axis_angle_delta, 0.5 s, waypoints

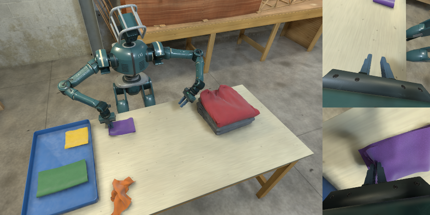R 398 -254 822, 2 12 -99, 14 98 12, 7. L 413 290 906, 0 -64 -77, -100 0 0, 26. Base. Camera 1403 -184 1938, -68 22 -70, 30 95 0

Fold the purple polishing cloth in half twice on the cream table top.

right position: -0.1 -0.4 0.0; rotation: 0.69 -0.38 0.62 0.1; gripper: 0.6
